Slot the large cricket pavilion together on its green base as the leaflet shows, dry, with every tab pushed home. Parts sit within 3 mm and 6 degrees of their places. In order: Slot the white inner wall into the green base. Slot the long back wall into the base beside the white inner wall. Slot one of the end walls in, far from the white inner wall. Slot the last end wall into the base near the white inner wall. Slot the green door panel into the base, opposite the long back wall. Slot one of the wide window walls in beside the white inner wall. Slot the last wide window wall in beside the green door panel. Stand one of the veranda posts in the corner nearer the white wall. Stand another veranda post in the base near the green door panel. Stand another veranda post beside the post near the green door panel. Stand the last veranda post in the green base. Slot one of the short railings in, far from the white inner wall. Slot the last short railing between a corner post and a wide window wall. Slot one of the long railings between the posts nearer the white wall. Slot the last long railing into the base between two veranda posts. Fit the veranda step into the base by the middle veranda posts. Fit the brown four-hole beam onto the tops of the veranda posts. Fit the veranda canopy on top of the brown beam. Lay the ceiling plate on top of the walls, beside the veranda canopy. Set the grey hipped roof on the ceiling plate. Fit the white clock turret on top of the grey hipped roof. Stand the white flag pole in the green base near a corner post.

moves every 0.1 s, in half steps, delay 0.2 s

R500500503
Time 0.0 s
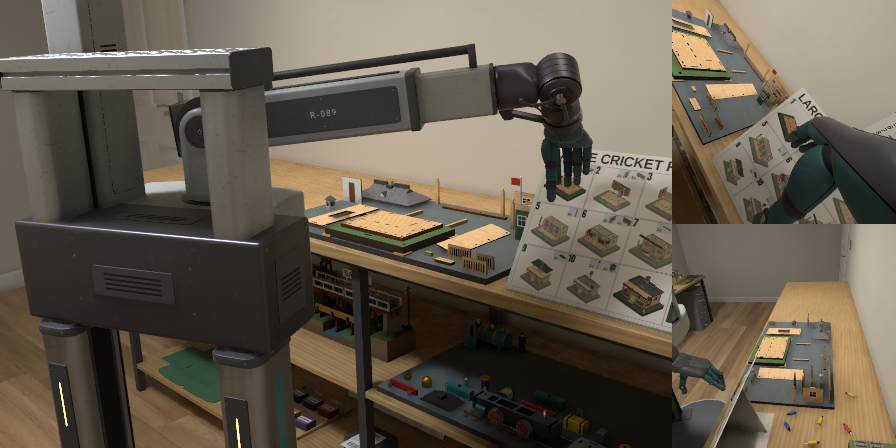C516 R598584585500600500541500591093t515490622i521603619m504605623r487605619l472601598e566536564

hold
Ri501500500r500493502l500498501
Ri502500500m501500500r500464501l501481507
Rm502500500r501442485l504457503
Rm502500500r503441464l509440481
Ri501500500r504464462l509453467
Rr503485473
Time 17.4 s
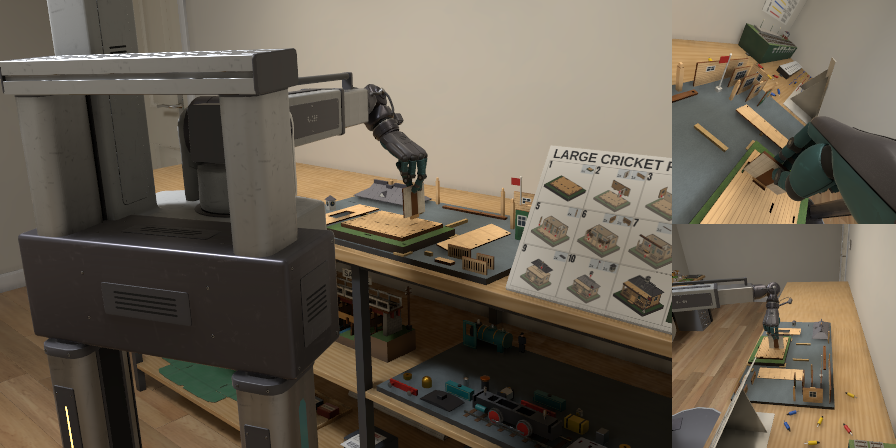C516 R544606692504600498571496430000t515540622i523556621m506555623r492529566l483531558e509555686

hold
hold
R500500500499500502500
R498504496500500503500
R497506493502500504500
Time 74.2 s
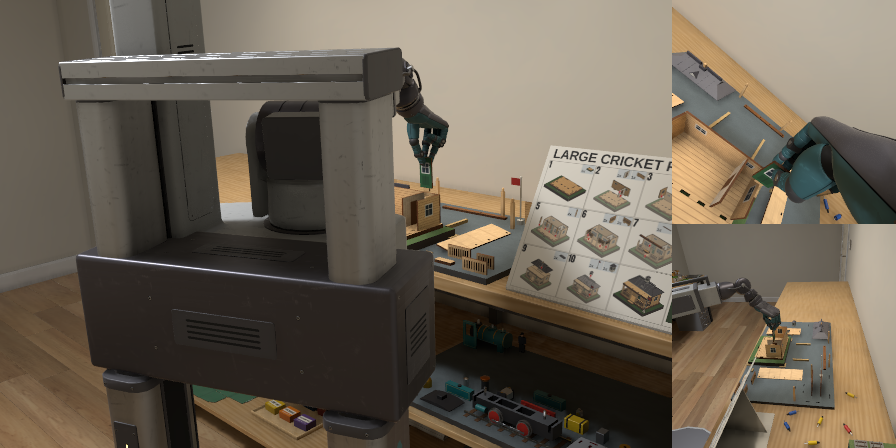C516 R547587686502600500573499568001t515539622i524554621m507555623r492529565l483531558e521539640

R436548518
R467574509500498500500
R488578504
R500562503
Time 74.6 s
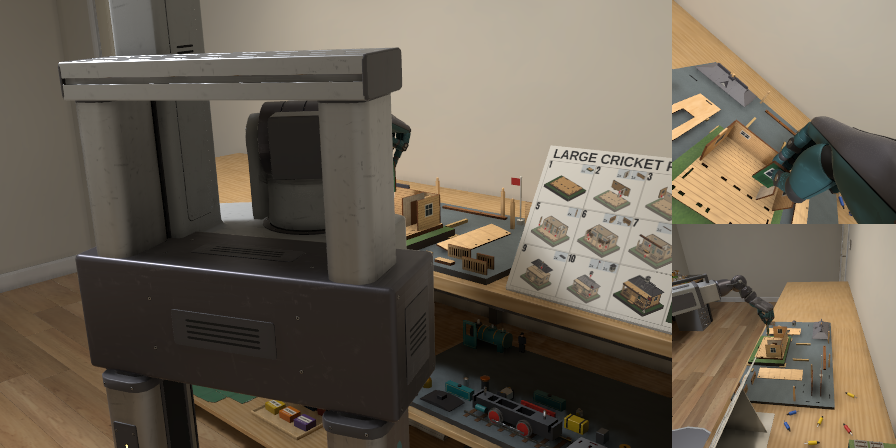C516 R528592691502600500573499568001t515539622i524554621m507555623r492529565l483531558e506543644

R504542501
R503526500
hold
R503502500
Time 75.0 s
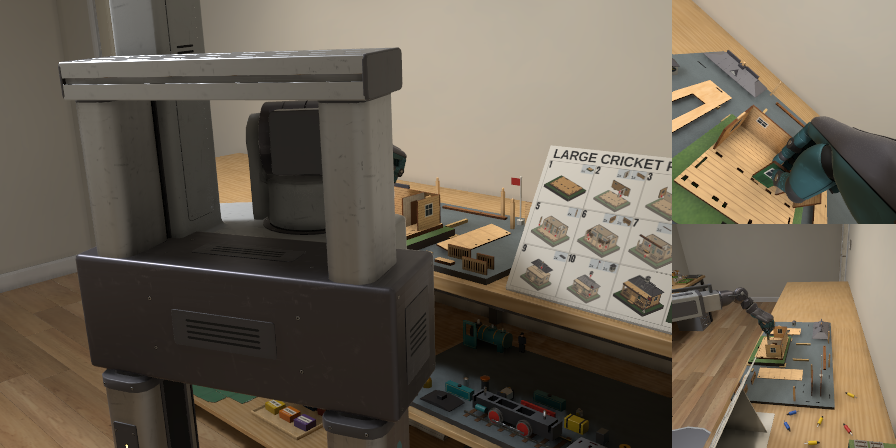C516 R526606691502600500572499569001t515539622i524554621m507555623r492529565l483531558e504554644

hold
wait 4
R504500501
hold
hold
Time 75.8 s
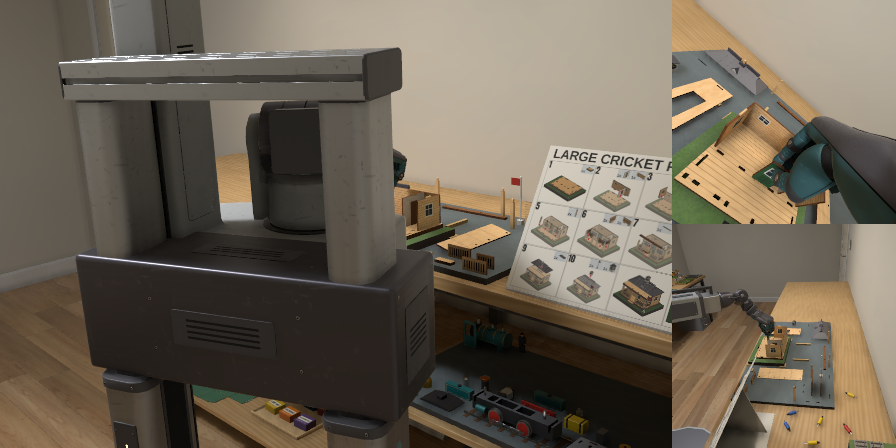C516 R526607691502600500572499569001t515539622i524554621m507555623r492529565l483531558e505555644

hold
R503500502
R505502506500502503500
R506502509502502504500
R505502506
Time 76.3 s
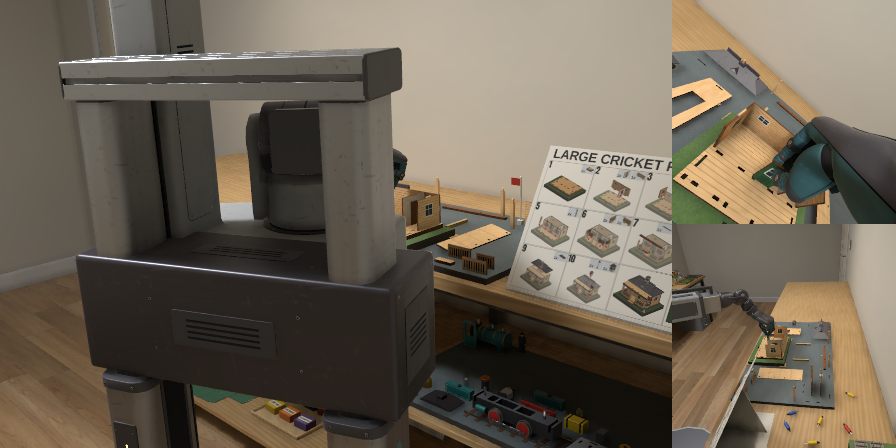C516 R526607692502600500573499569001t515539622i524554621m507555623r492529565l483531558e505555644

R503504502
hold
R502504501
R503506500
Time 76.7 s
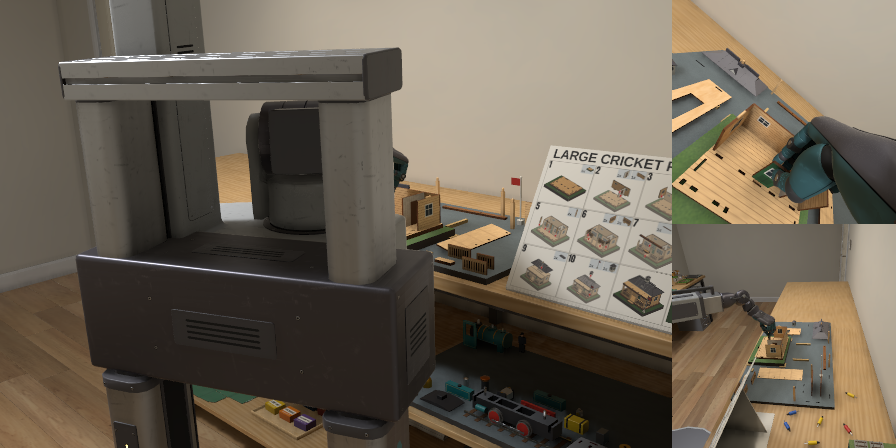C516 R527608693500600501573499568001t515539622i524554621m507555623r492529565l483531558e506556645

R503508500
R503510500
R502510501
R502508501
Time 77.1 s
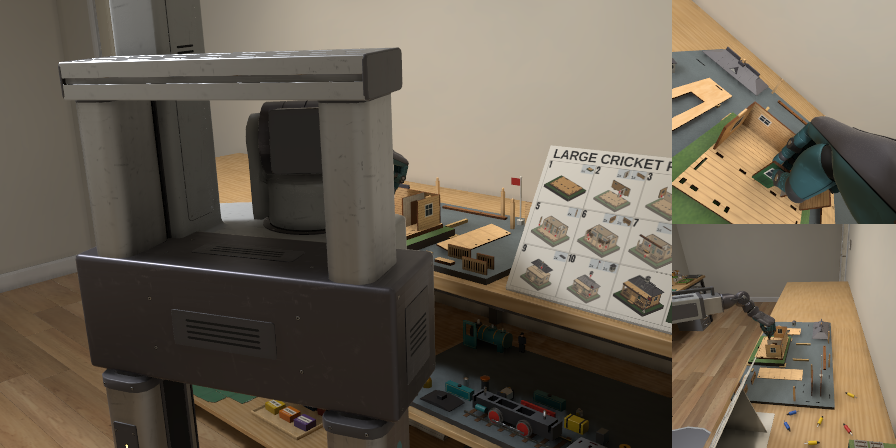C516 R527609693500600501573499568001t515539622i524554621m507555623r492529565l483531558e506557645

R502508501
R503506500
hold
hold
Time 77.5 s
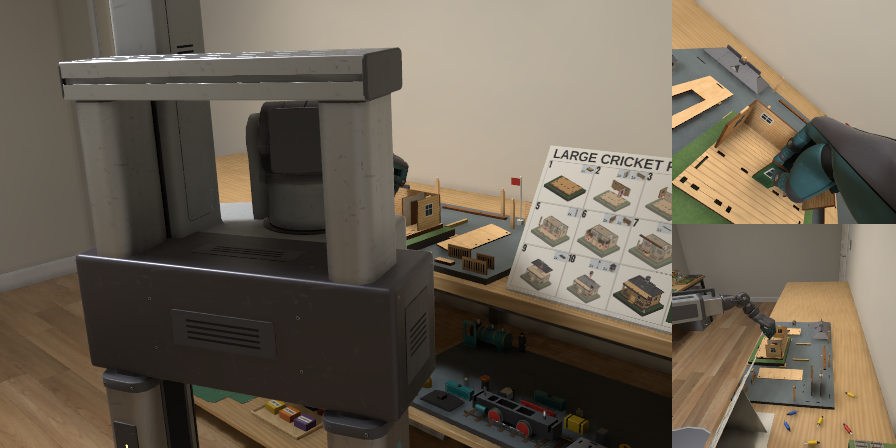C516 R527611693500600501573499568000t515539622i524554621m507555623r492529565l483531558e506559646

Rt501505499
Rt500502500i500499500m500499500r500500499
Rt500499500i500501500m500501500r500500499l499500500
Rr499500500l499500500
Rt500499499i500501500m500501499r499500500l501500500
Ri500501501m500501500r500500501l501500500
Rt500497500i500503501m500503500r501500500
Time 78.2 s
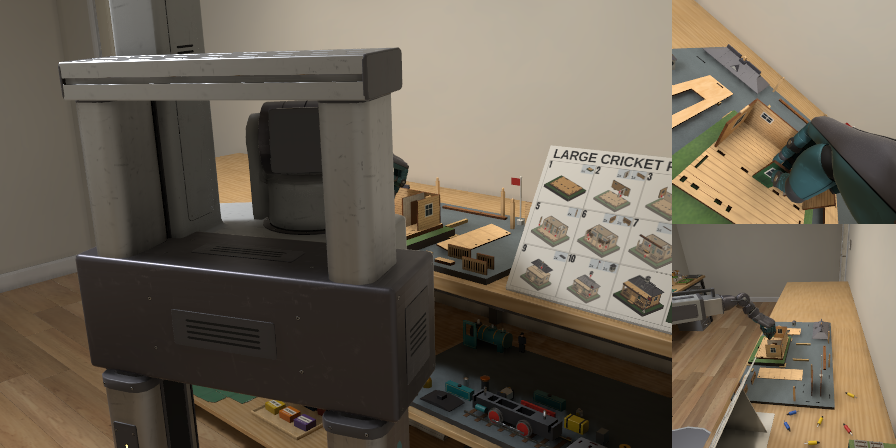C516 R527611693500600501573499568003t515538622i524555621m507556623r492529565l482531558e506559645

Rt500495500i500507501m500506500r500500503l500500504
Rr499501507l500500505
Rt500498500r499501506l500501509
R502498501r499502505l500501505
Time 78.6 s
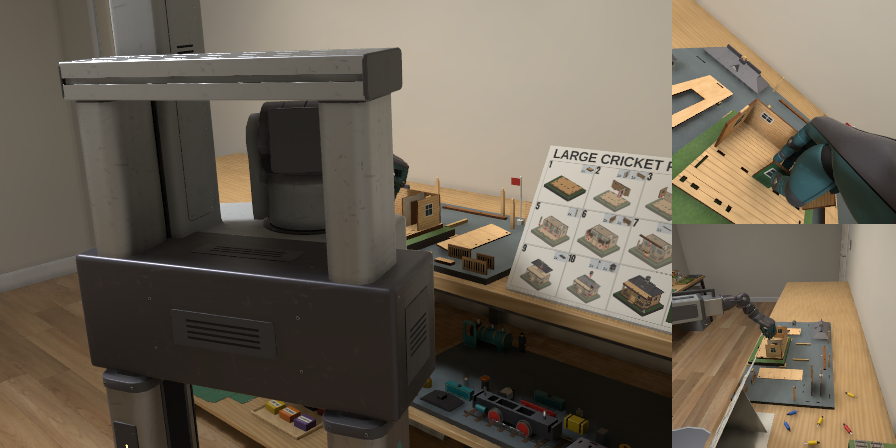C516 R527611693500600501573499568011t515534622i524560622m507560622r492529568l482531560e506559645

R502488501r500501503l500501505
R507474500r500501503
R524458497
R545450495r500500502l500501502
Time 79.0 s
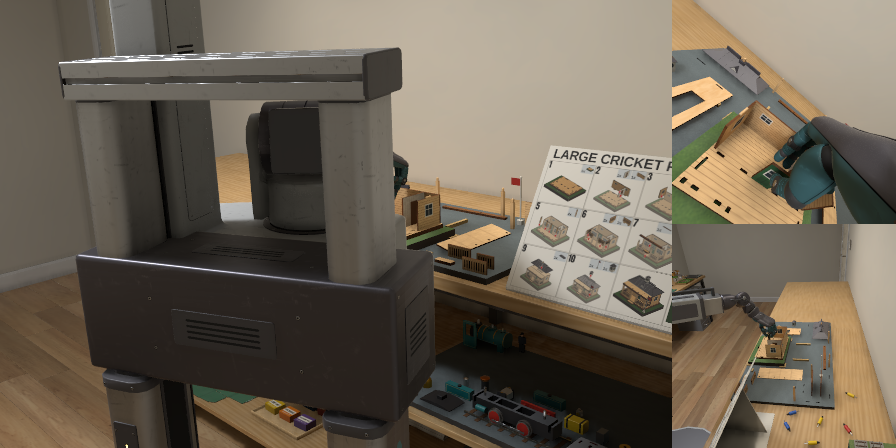C516 R527609693500600501573499568015t515533622i524563623m507562622r491531575l482531566e506558645

R572470492l500501502
R595496491500502500500r500500501l500501502
R606510489
R607510487l500500501
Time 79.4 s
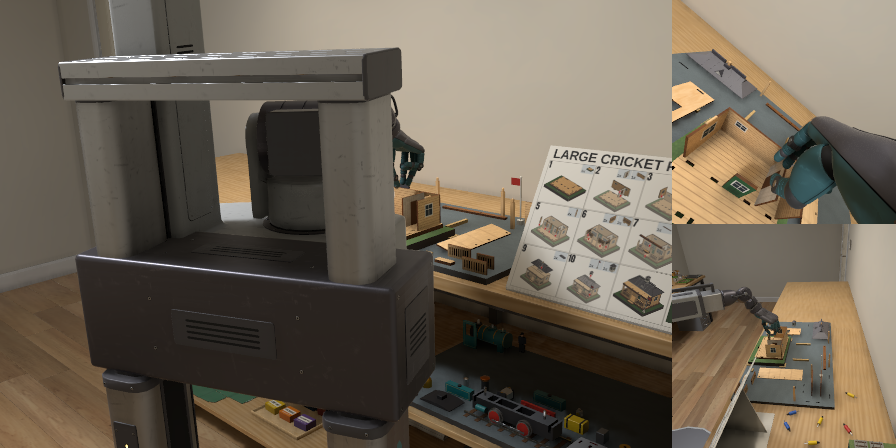C516 R539602691500600501573499568015t515533622i524563623m507562622r491531577l482532569e513551644

R607510487
R604510488
R606510489l501500501
R606510489498500499500
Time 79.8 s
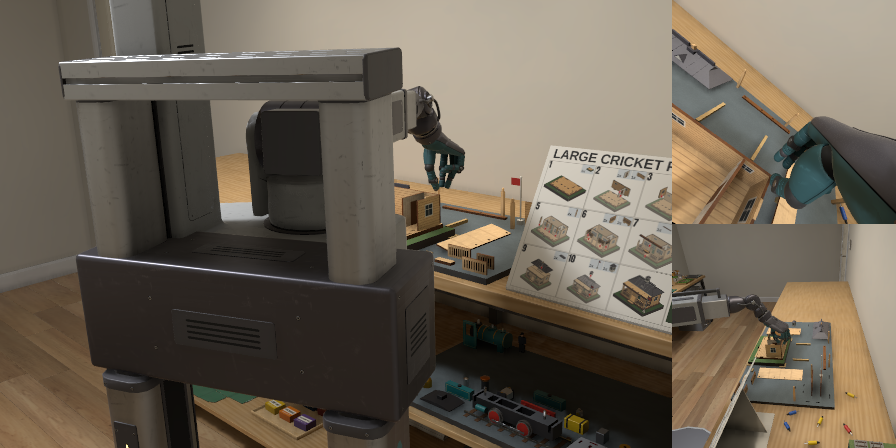C516 R562604688500600501573500568015t515533622i524563623m507562622r491532578l482532570e532553643

R606510489
R606508489500502497500
R604508488
R604510488
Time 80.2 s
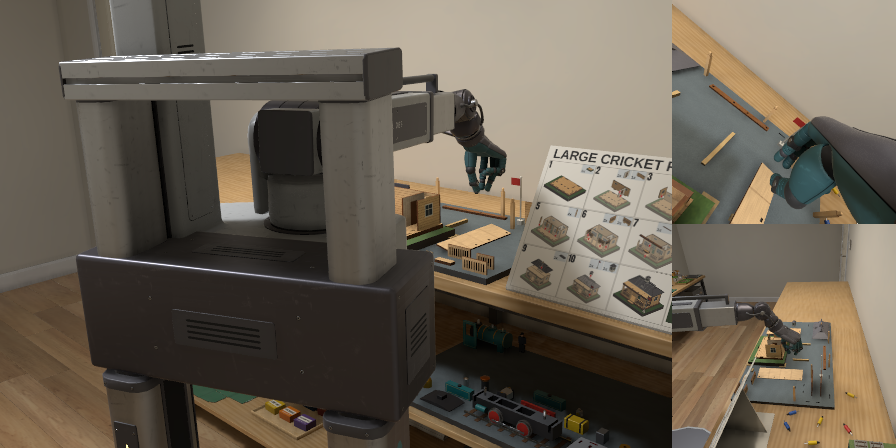C516 R585606686500600500573500568015t515533622i524563623m507562622r492532578l482532570e552554643

R601510488
R593510490
R579508492
R561508494
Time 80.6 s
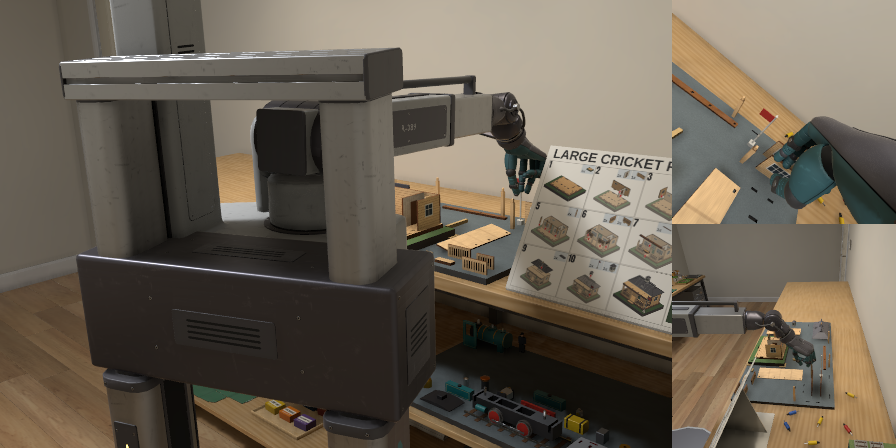C516 R608608683500600500574500567015t515533622i524563623m507562622r492532578l482532570e571556642

R535512495
R516514499
R504508501
hold
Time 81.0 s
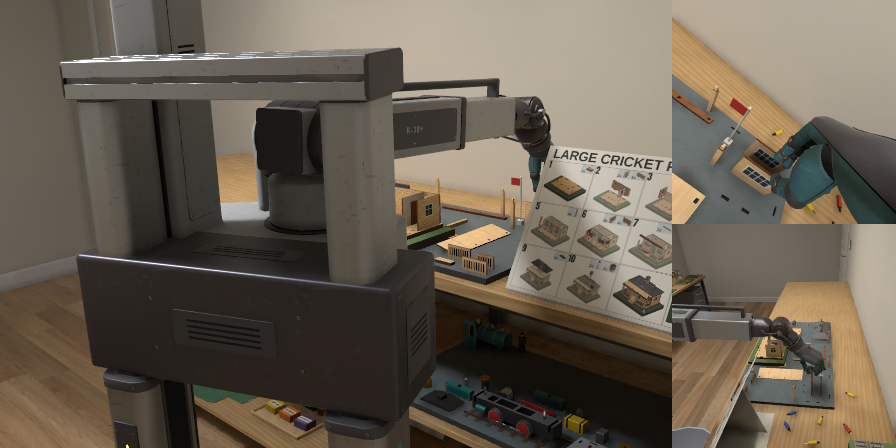C516 R619611682500600500574500567015t515533622i524563623m507562622r492532578l482532570e583558641

R500500500
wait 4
R499500502
hold
hold
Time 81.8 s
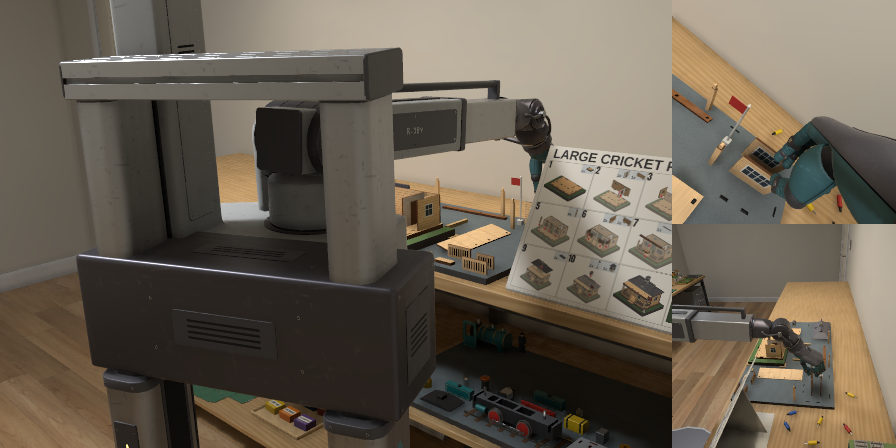C516 R619611681501600500574499567015t515533622i524563623m507562622r492532578l482532570e584559641

hold
R501510498
R501520496
R501524496499500502500
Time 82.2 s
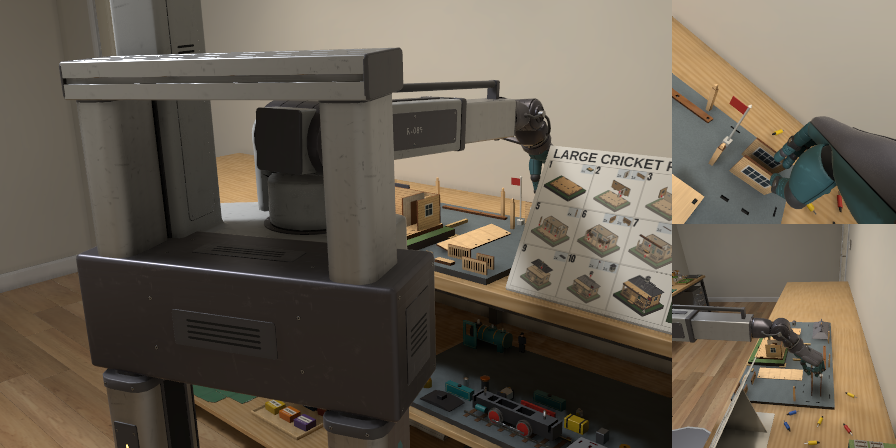C516 R619612682501600500574499567015t515533622i524563623m507562622r492532578l482532570e584559641

R500526497
R500522500
R502516501
hold
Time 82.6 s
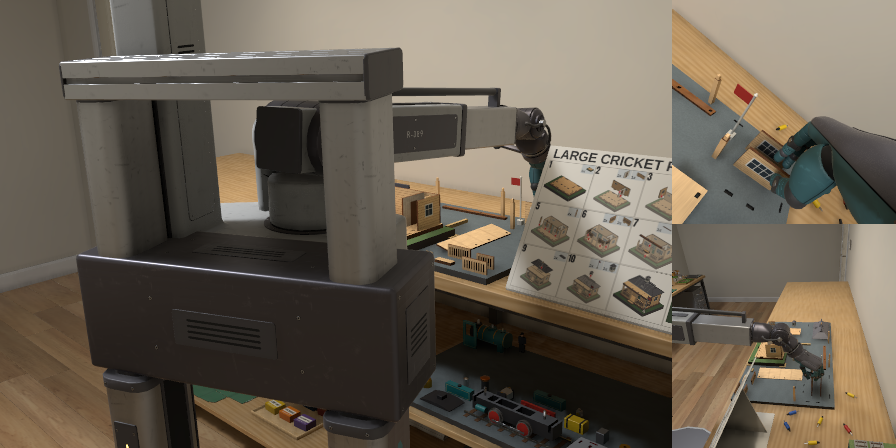C516 R619617681500600500574500567015t515533622i524563623m507562622r492532578l482532570e584563641

hold
Rt500501500i500497499m500499500
Rt500504501i500494499m500496501
Rt500504500i500497499
Rt500505500m500495500
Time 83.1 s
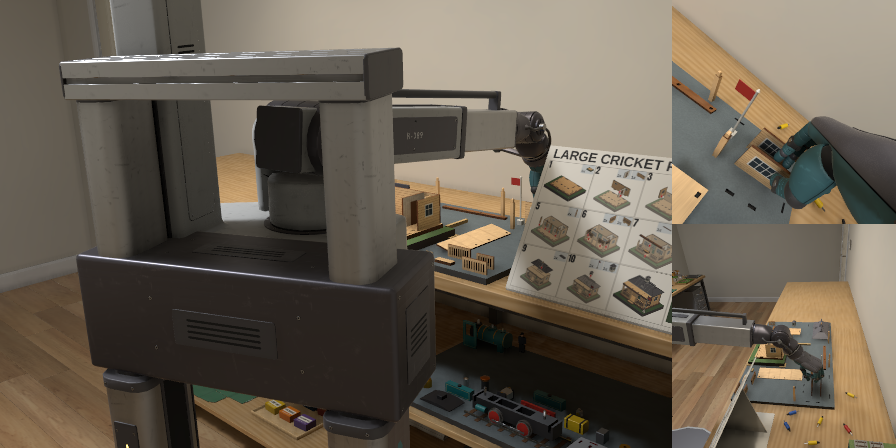C516 R619618681500600500574500567014t515533622i524562623m507562622r492532578l482532570e584565641

Rt500505500i500498500m500494500
Rt500504500i500495499m500494500
Rm500497500
R500502500t500502499i500499500
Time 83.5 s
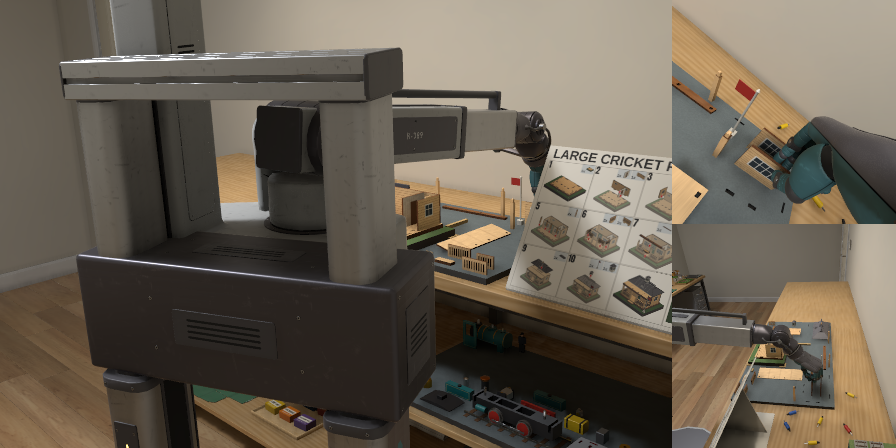C516 R619618681500600500574500567004t515538622i524558622m507556623r492532578l482532570e584565641

Rt501507497i499499500m499496498r500499499l500500499
Rt501511495i499497499m499494497r500499496l501499497
Rt501513495i499495499m499492496l502499496
Rr500499496l502499496
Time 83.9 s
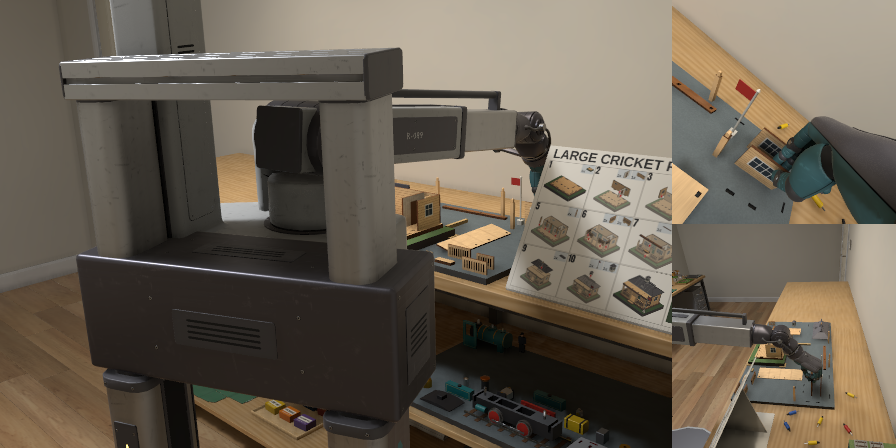C516 R619618681500600500574500567001t515539622i524555621m507555624r492531578l482532570e584565641

Rr500499496l502499496
Rr500499496l501499496
Rr500499496l501499496
Rr500499496l501500497
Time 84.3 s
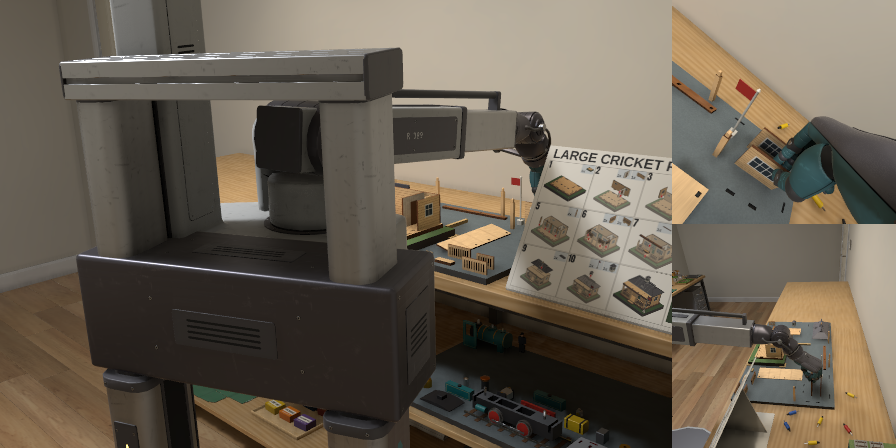C516 R619618681500600500574500567000t515539622i524554621m507554623r492530574l483531565e584565641

R502492501t501510496i499497499m499493497r500499496l500500497
R502484501m499494497r500499496
R500472500t501509496i499498499r500499496l500501498
R499458502t501509497r500500496
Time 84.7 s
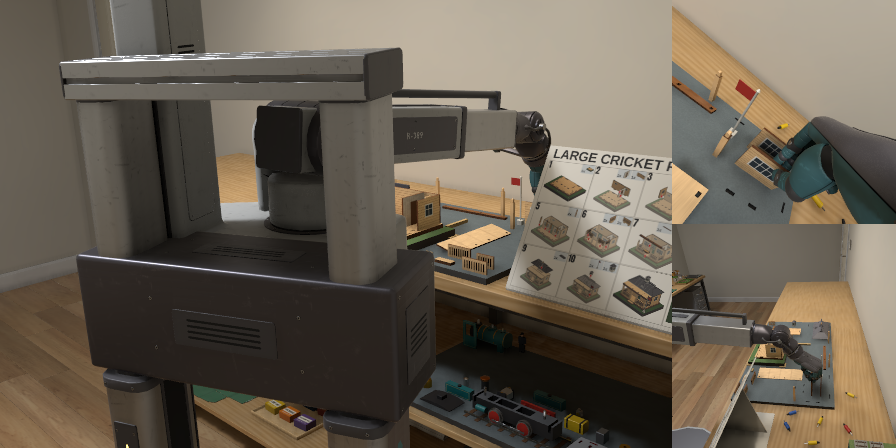C516 R619618681500600500574500567000t515539622i524554621m507554623r492529569l484530560e584564641

R494434501m500495498
R483420500t501508497
R452430498r500501498
R422450499
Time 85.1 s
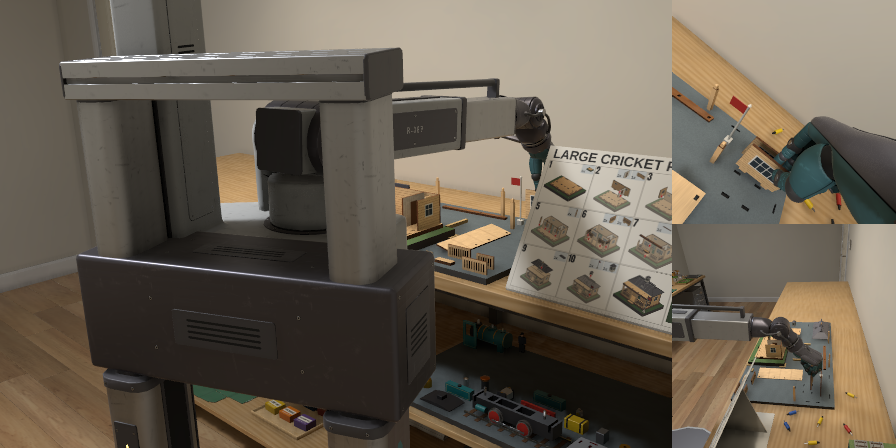C516 R618608681500600500574500567000t515539622i523555621m506554623r492528566l483531557e583556641

R405466499
R397474496t500508497l500500502
R397478496
R399480497
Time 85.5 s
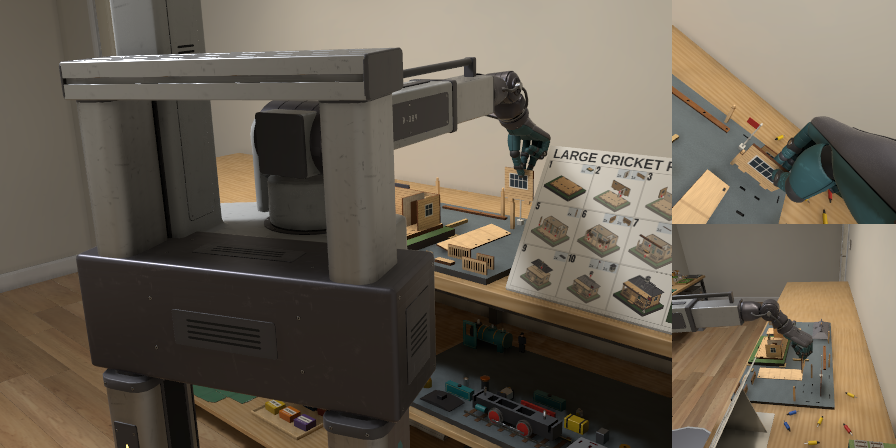C516 R603596680500600500574500567000t515539622i523555621m507554623r492529565l483531557e569546639

R399480497
R399478497500500500500
R398478499
R398480499
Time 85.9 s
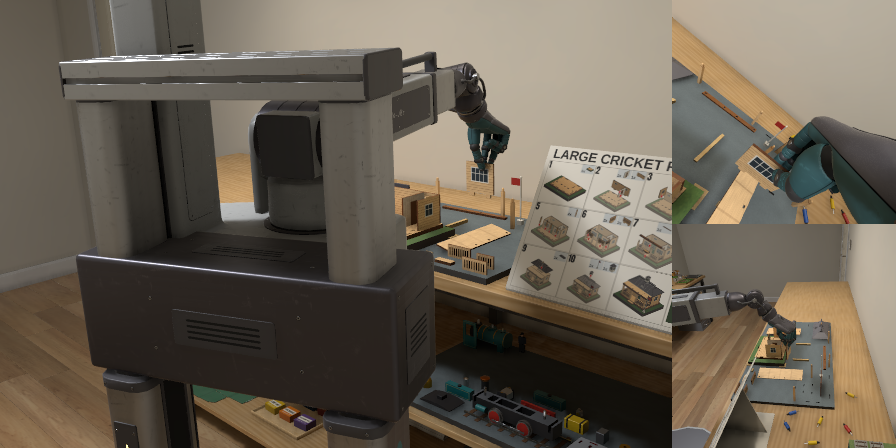C516 R580591679501600500574500567000t515539622i523555621m507554623r492529565l483531558e549542636

R399480497
R399482497
R404500498
R413526498499498502500
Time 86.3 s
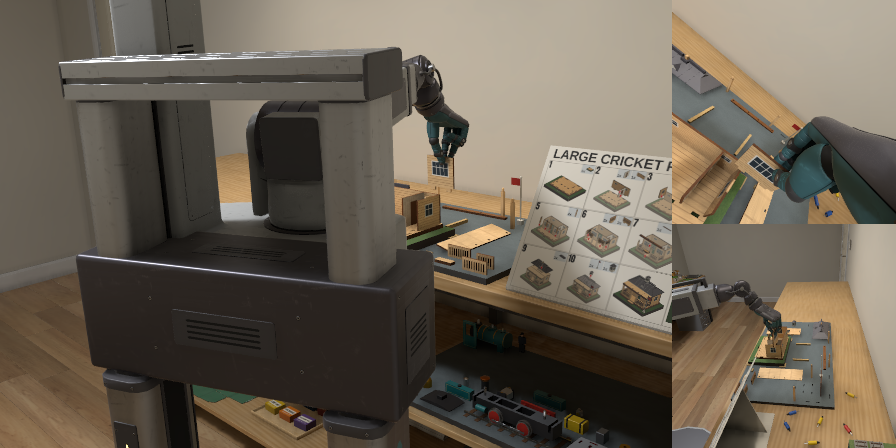C516 R557586679502600500574499567000t515539622i523555621m507554623r492529565l483531558e529538634

R447558499
R479580502
R496578502
R500562500
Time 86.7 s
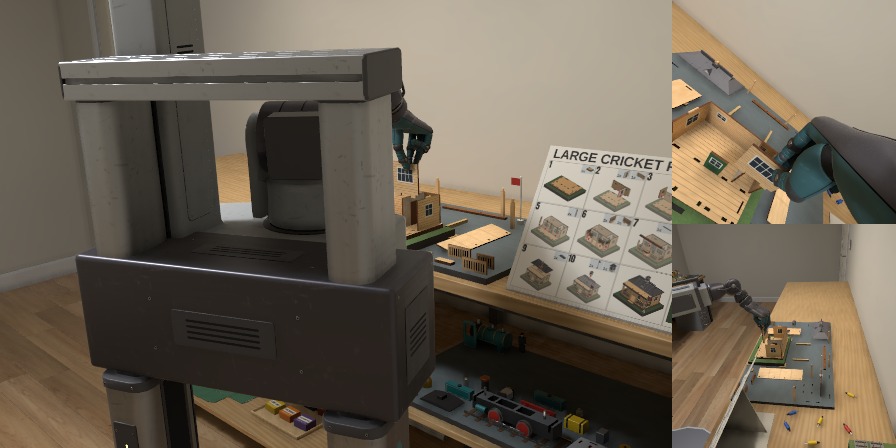C516 R539591678502600500574499567000t515539622i523555621m507554623r492529565l483531558e515543632

R503542500
R503524500
R503512500
hold
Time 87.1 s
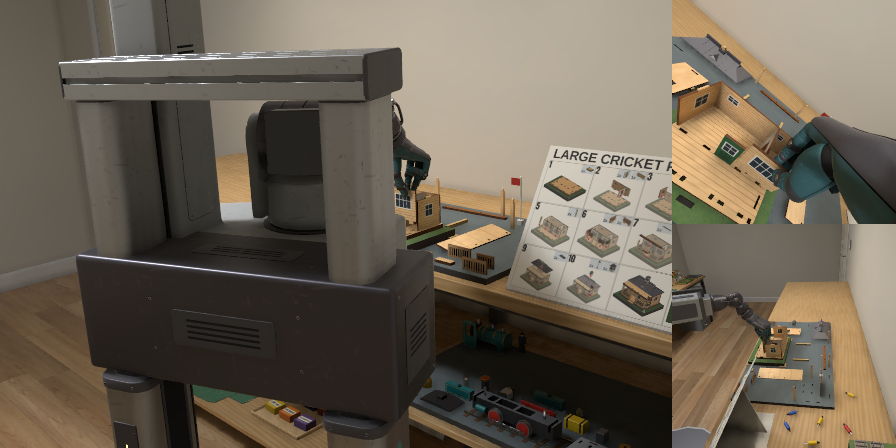C516 R539605678501600500574499568000t515539622i523555621m507554623r492529565l483531558e514554632

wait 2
R502500501
hold
R504502505503496500500
R504502508504490501500
R503504507
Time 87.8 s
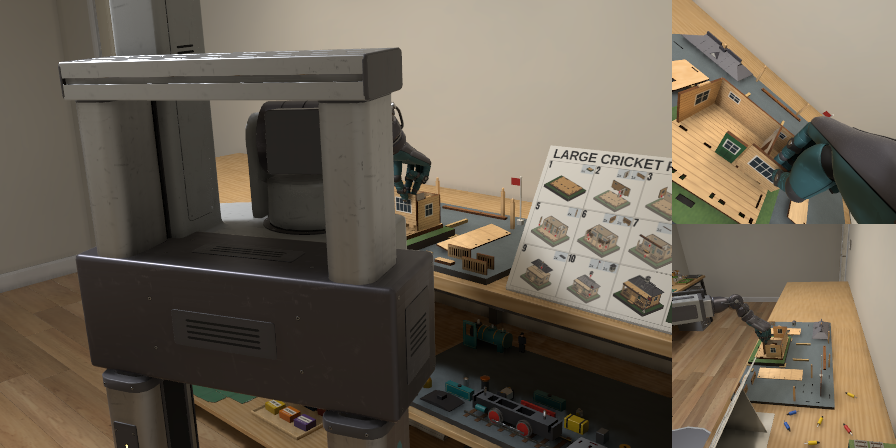C516 R539607678501600500574499568000t515539622i523555621m507554623r492529565l483531558e514555632

R502504504
R503504502
R503504500
R503506500
